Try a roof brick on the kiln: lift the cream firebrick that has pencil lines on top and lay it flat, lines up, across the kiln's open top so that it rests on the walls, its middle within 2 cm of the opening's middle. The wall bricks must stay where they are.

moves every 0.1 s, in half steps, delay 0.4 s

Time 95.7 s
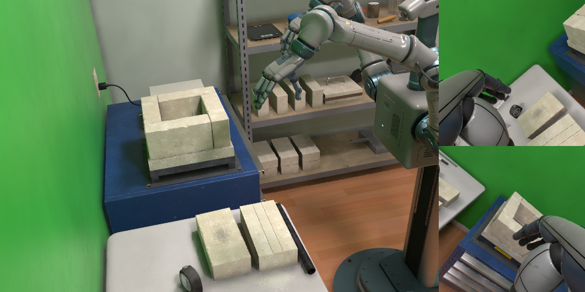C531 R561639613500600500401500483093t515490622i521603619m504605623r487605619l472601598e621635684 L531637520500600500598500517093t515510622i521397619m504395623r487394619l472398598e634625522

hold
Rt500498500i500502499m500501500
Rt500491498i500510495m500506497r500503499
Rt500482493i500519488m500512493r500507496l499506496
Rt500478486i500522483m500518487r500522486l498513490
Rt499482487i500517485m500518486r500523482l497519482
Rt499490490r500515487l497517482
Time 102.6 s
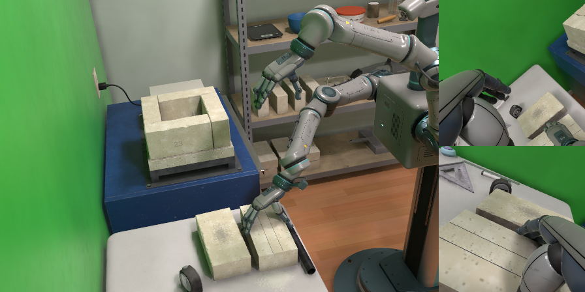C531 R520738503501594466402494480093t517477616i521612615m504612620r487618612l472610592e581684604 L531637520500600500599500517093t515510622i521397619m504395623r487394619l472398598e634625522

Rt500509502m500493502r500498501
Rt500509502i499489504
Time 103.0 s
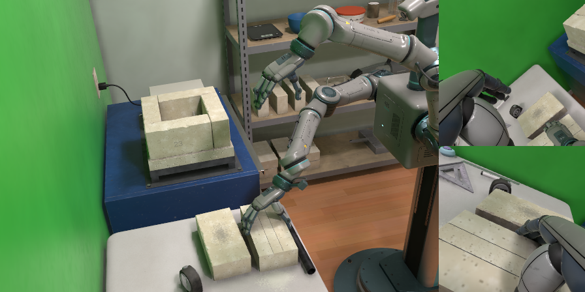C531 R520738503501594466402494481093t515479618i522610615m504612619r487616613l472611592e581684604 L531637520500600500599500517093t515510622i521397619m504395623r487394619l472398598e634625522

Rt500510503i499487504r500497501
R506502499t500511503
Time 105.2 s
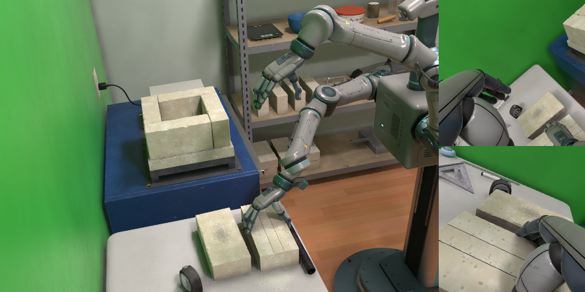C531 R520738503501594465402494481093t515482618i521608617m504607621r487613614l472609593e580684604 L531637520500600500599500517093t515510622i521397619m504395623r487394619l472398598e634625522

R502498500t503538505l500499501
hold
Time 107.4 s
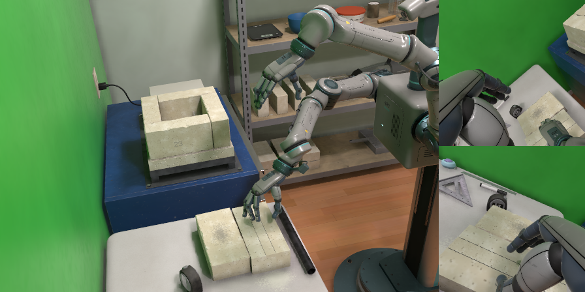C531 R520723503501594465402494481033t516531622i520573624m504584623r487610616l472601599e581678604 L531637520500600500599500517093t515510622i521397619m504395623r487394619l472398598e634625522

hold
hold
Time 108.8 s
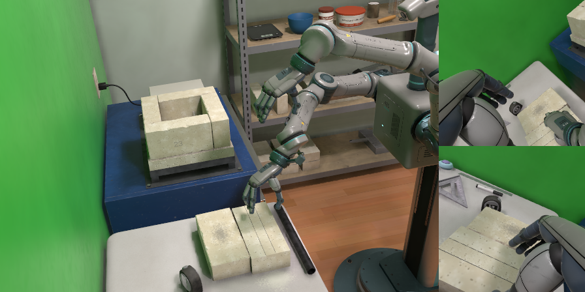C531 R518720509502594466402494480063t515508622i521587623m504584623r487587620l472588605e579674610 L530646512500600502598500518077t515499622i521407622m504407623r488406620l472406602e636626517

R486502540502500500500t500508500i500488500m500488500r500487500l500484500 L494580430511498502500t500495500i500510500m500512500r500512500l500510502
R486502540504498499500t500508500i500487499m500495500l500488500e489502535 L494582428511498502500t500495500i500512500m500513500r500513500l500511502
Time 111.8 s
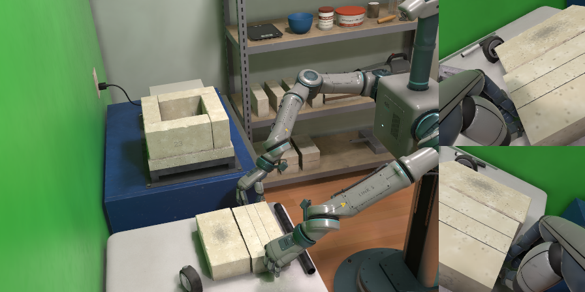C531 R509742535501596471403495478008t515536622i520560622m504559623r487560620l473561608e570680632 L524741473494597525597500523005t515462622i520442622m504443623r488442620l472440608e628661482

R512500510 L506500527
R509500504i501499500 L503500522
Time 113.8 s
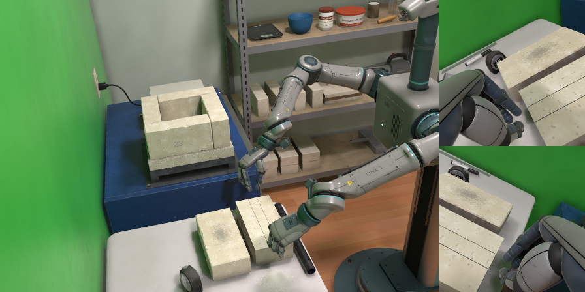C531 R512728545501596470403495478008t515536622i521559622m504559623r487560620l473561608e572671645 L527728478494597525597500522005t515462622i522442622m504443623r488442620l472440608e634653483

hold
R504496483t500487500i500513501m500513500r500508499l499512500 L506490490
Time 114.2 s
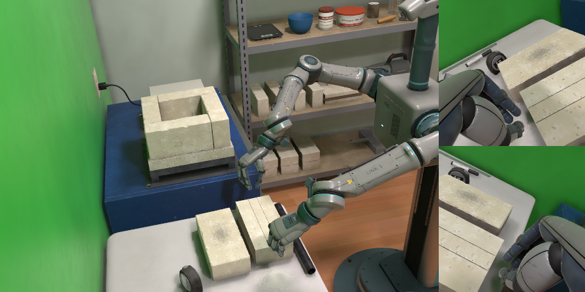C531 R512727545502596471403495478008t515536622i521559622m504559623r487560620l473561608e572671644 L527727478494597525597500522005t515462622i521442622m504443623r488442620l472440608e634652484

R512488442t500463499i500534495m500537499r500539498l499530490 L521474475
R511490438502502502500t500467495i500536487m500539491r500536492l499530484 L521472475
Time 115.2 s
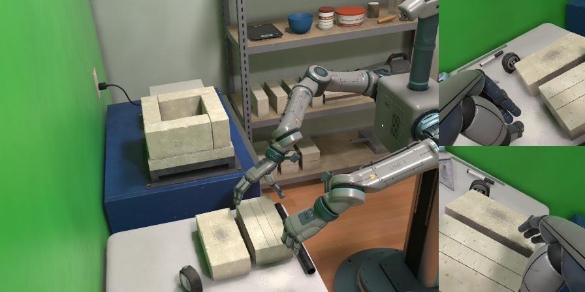C531 R516725520501597474403495478093t512475615i521618610m504620614r487619611l471614589e575672620 L536714467494597525597500522005t515462622i521442622m504443623r488442620l472440608e644651481

L502494498
hold
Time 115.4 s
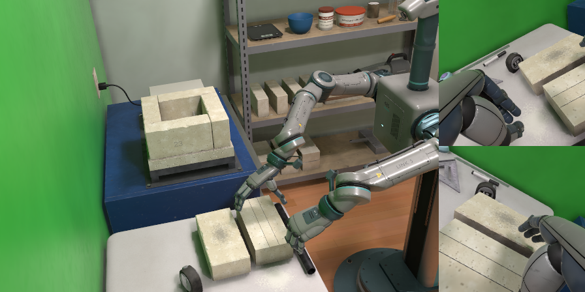C531 R517726514501597475403495478093t515474615i521619609m504620613r487620610l471615588e578674613 L539712465494597525597500522005t515462622i521442622m504443623r488442620l472440608e646651481

L500500500
R500502500
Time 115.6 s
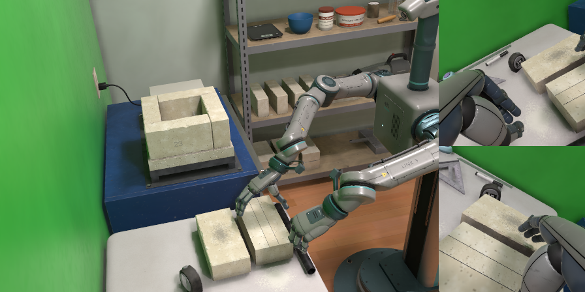C531 R518727510501597475403495478093t515474615i521619609m504620613r487620610l471615587e580676607 L540710463494597525597500522005t515462622i521442622m504443623r488442620l472440608e648651480

R500516500
R500530500
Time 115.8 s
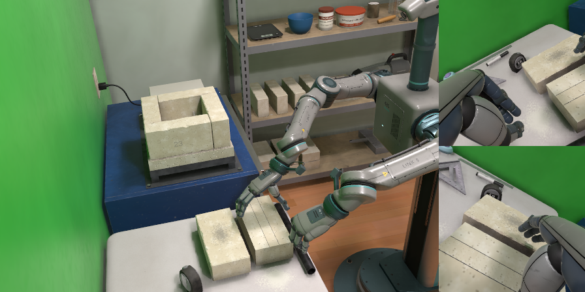C531 R518727510500597475403495478093t515474615i521619609m504620613r487620610l471615587e580677606 L540709463494597525597500522005t515462622i521442622m504443623r488442620l472440608e648651480

R500536500
R500536500
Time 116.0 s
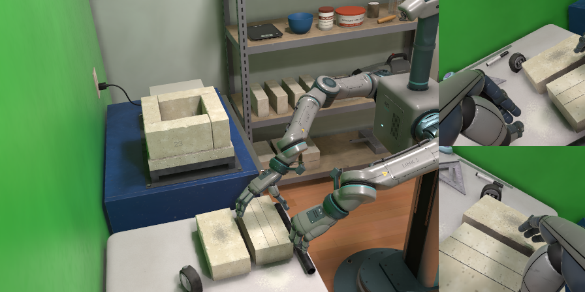C531 R518727510500597475403495478093t515474615i521619609m504620613r487620610l471615587e580676607 L540709463494597525597500522005t515462622i521442622m504443623r488442620l472440608e648651480

R500530500
R500524500
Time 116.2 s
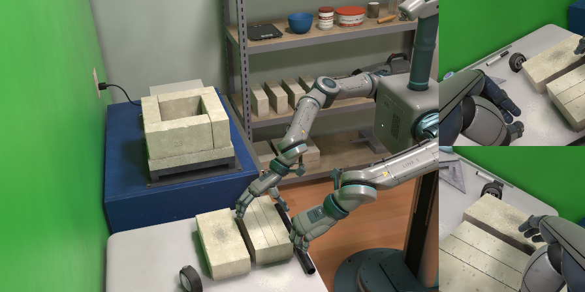C531 R518729510500597475403495478093t515474615i521619609m504620613r487620610l471615587e580677607 L540709462494597525597500522005t515462622i521442622m504443623r488442620l472440608e648651480

R502520500
R500518500
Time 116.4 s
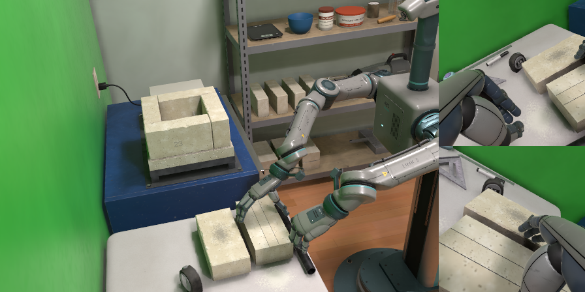C531 R518733510500597475403495478093t515474615i521619609m504620613r487620610l471615587e580679607 L540709462494597525597500522005t515462622i521442622m504443623r488442620l472440608e648651480

R500512500
hold
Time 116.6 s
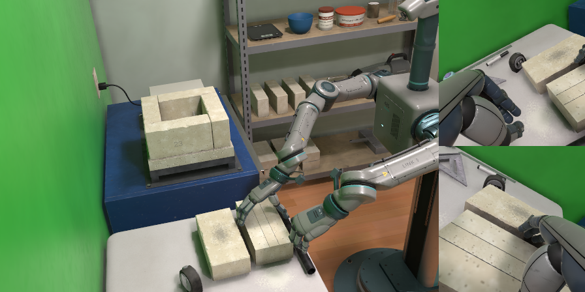C531 R518736510500597475403494478093t515474615i521619609m504620613r487620610l471615587e579680606 L540709462494597525597500522005t515462622i521442622m504443623r488442620l472440608e648651480

hold
hold
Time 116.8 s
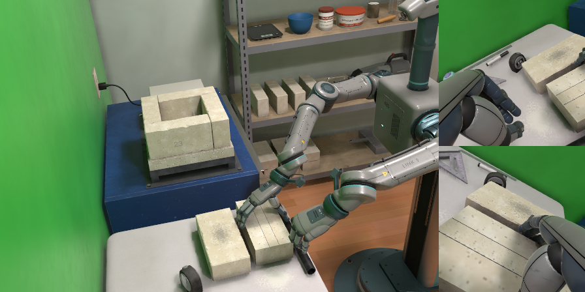C531 R518738510500597475403495478093t515474615i521619609m504620613r487620610l471615587e579681606 L540709463494597525597500522005t515462622i521442622m504443623r488442620l472440608e648651480

Rt500507504i500488508m500487508r500488508l501489509
Rt500513506
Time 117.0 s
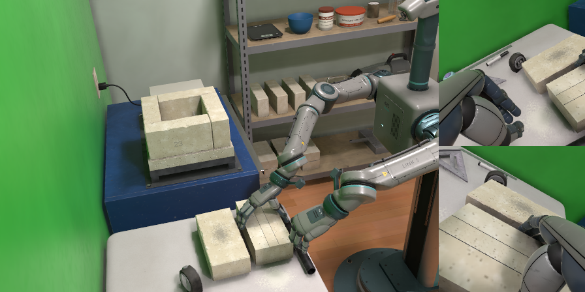C531 R518739510500597475403495478093t515474615i521619609m504620613r487621610l471615587e579682606 L540709462494597525597500522005t515462622i521442622m504443623r488442620l472440608e648651480

Ri500487508m500487508r500500499l500489509
Rt500509504i500496501m500500499r500494503l500501500
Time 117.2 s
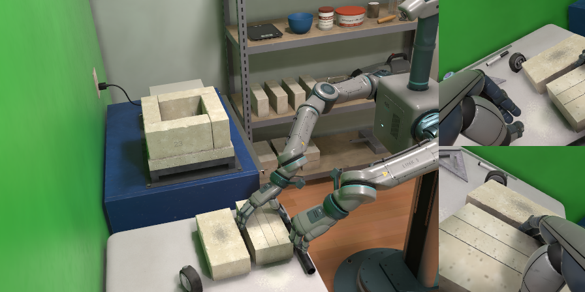C531 R518739510500597475403494478093t515474615i521619609m504620613r487621610l471615587e579682606 L540709463494597525597500522005t515462622i521442622m504443623r488442620l472440608e648651480

Rt499505502i500496501l500501499
Rt499503501m500500498r500498501l500497502
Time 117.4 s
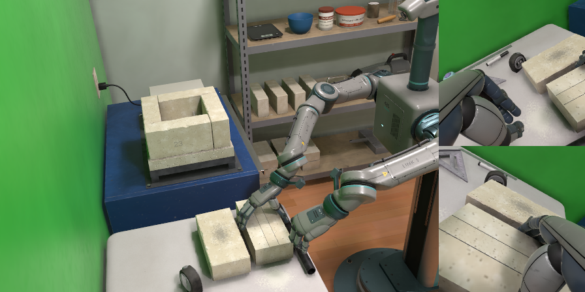C531 R518739510500597475403494478093t515477616i521614613m504614618r487618612l472610592e579682606 L540709463494597525597500522005t515462622i521442622m504443623r488442620l472440608e648651480

Rt500502500i500491503m500495502r500496502l500500499
Rt500505501i499491504r500495502l500499500
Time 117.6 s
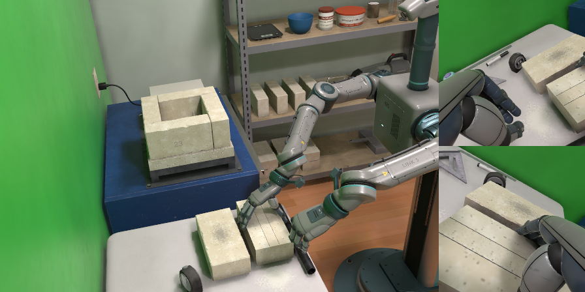C531 R518738510499597475403494478093t516479617i521612615m504611621r487617613l472607595e579682606 L540709463494597525597500522005t515462622i521442622m504443623r488442620l472440608e648651480

Rr500497501l500499501
Rt500507502r500497501
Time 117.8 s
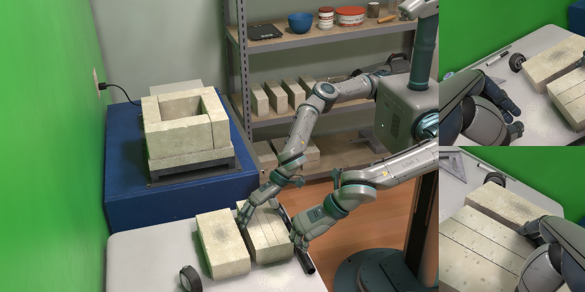C531 R518738510499597475403494478093t515481618i521612615m504612619r487616614l472608594e579682606 L540709463494597525597500522005t515462622i521442622m504443623r488442620l472440608e648651480

R504506499502500498500t500508502i500491503m500497501r500498501
Rt500509502m500496501r500499500
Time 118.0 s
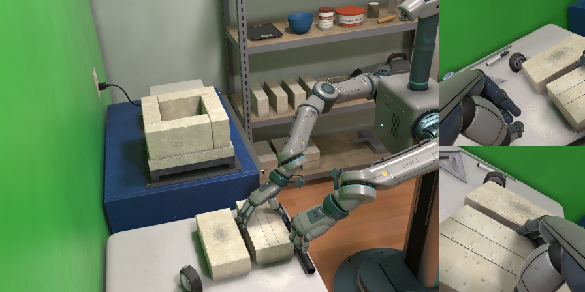C531 R517738510499597475403494478093t515481618i522611615m504610619r487615614l472608594e579682606 L540709463494597525597500522005t515462622i521442622m504443623r488442620l472440608e648651480

Rt500510502i499490503r500499501l500495503
hold
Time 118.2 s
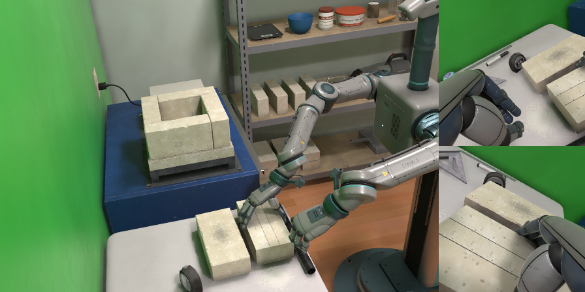C531 R517738510499597475403494478093t515482618i521611616m504610620r487614614l472608594e579682606 L540709463494597525597500522005t515462622i521442622m504443623r488442620l472440608e648651480

R504504499t500511503m500495501r500498501
R505502497t500513504i499489504r500495502l500499501
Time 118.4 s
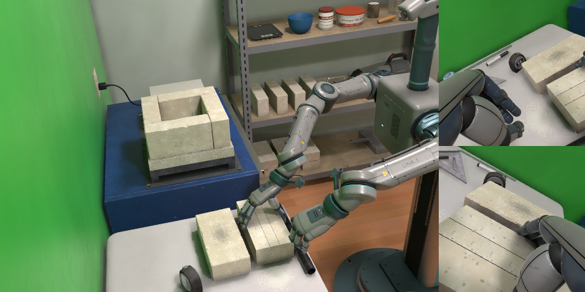C531 R517738510499597475403494478093t515483618i522610616m504610620r487614614l472607594e579682606 L540709463494597525597500522005t515462622i521442622m504443623r488442620l472440608e648651480

hold
R504502499t500516504i500489504m500495502r500497501
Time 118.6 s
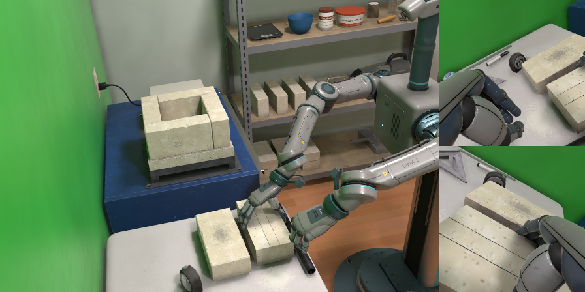C531 R517738510499597475403494478093t515483618i521610616m504610620r487615614l472607595e579682606 L540709463494597525597500522005t515462622i521442622m504443623r488442620l472440608e648651480

R504502499t501518504i500488504r500498501l500496503
hold
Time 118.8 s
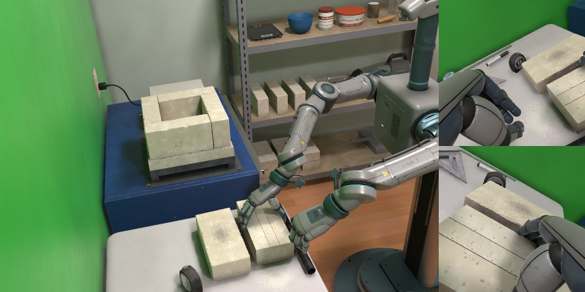C531 R517738510499597476403494478093t515483618i521610616m504609620r487614615l472606595e579682606 L540709463494597525597500522005t515462622i521442622m504443623r488442620l472440608e648651480

Rt501520504i499487504m500494501l500495503
Rt500521504m501493501r500497501
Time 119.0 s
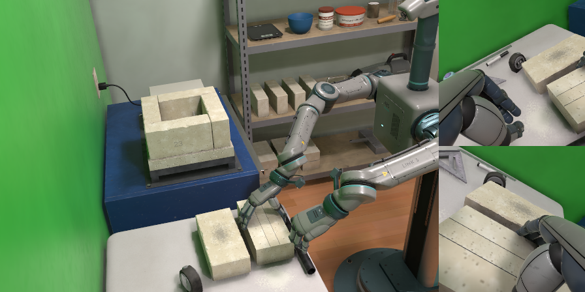C531 R518738510499597476403494478093t515483618i521610616m504609620r487613615l472607595e580682606 L540709463494597525597500522005t515462622i521442622m504443623r488442620l472440608e648651480

Rt500522504i499486504r500496502
Rt500524504i500486504l500497502
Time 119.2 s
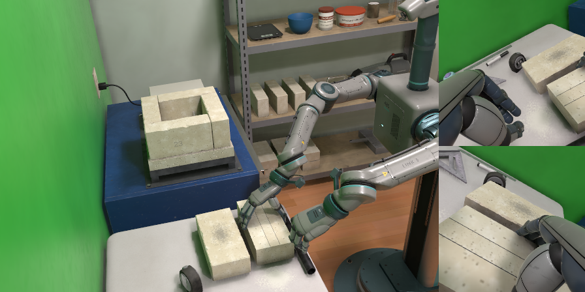C531 R518738510499597476403494478093t515483618i521610616m504609621r487613615l472606596e579682606 L540709463494597525597500522005t515462622i521442622m504443623r488442620l472440608e648651480

Rt500525505m500493502r500497501l500499501
Rt500527505i500485505r500496502
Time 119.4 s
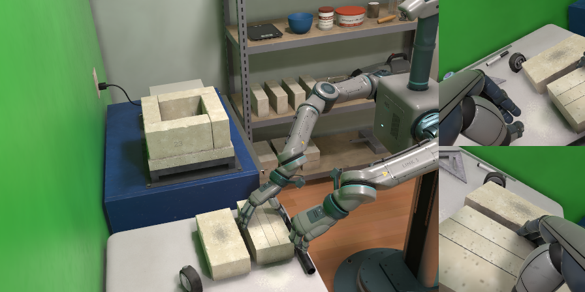C531 R518738510499597476403494478093t515483618i521610616m504609621r487613615l472606596e579682606 L540709463494597525597500522005t515462622i521442622m504443623r488442620l472440608e648651480

Rt500528505m500492502l500496503
Rt501529505i499484505m501491502l500495504
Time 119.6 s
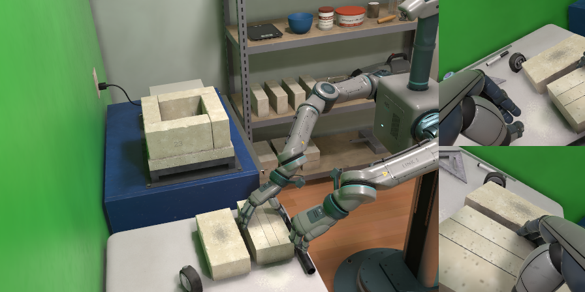C531 R518738510499597476403494478093t515483618i521609616m504608621r487613615l472605596e579682606 L540709463494597525597500522005t515462622i521442622m504443623r488442620l472440608e648651480

Rt501530505i499483505r501494502
Rt501532505r501494503
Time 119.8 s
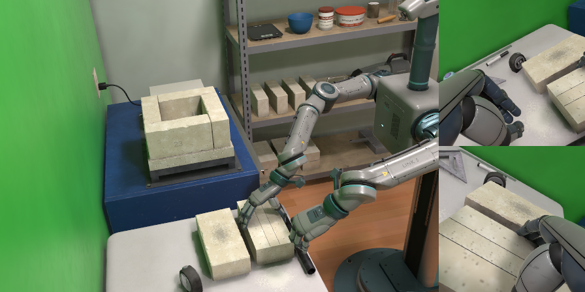C531 R518738510499597476403494478093t515483618i521609616m504608621r487613615l472606595e579682606 L540709463494597525597500522005t515462622i521442622m504443623r488442620l472440608e648651480

Rt501533505i500482505m500491502
R504500499t501535505m500490502r500495502
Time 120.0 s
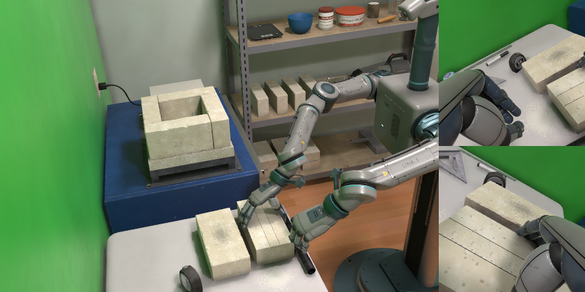C531 R518738510499597476403494478093t515483619i521609616m504609621r487613615l472606596e579682606 L540709463494597525597500522005t515462622i521442622m504443623r488442620l472440608e648651480

R504494499t500536505i500481505r500492503
R502490500t500538504
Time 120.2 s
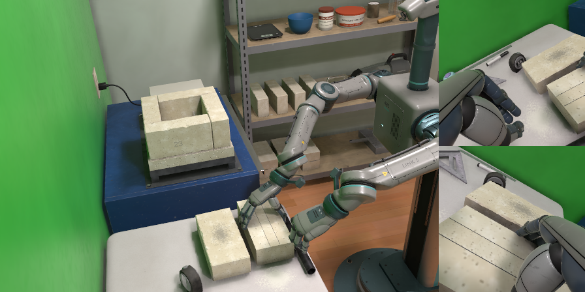C531 R518738510499597476403494478093t515483619i521609616m504608621r487613615l472605596e579682606 L540709463494597525597500522005t515462622i521442622m504443623r488442620l472440608e648651480

R502484500t500539504i499481505r500494502
R500474500t499541504i500481505m501490501
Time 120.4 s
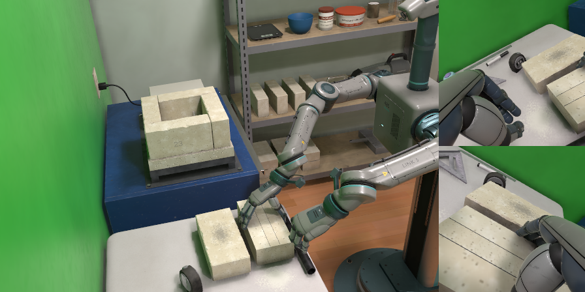C531 R518738510499597476403493478093t515483619i521609617m504608621r487613616l472605596e579682606 L540709463494597525597500522005t515462622i521442622m504443623r488442620l472440608e648651480

R500460500t499543504i500480505r501496502
R500446502
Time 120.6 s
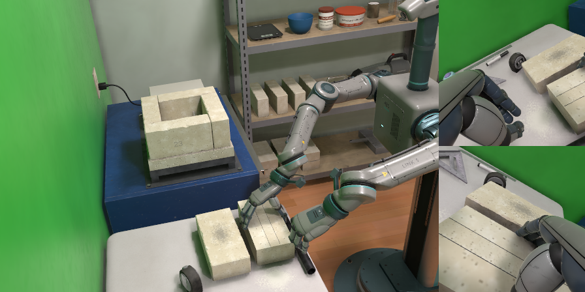C531 R518738510499597476403494478093t516483619i521608617m504607621r487612616l472604597e579681606 L540710462494597525597500522005t515462622i521442622m504443623r488442620l472440608e648651480

R500430502t500545503i500478505m501488502
R500432502t500546503i500477505r500493503
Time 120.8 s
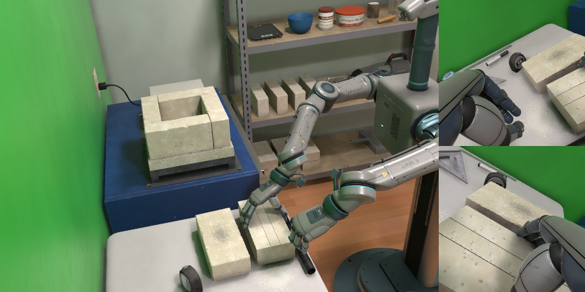C531 R518737509500597476403495478093t516483619i521608617m503607621r487611616l472603597e580681606 L540710462495597525597500522005t515462622i521442622m504443623r488442620l472440608e648651480

R502448502t500547502m501487502r500492503
R500468502
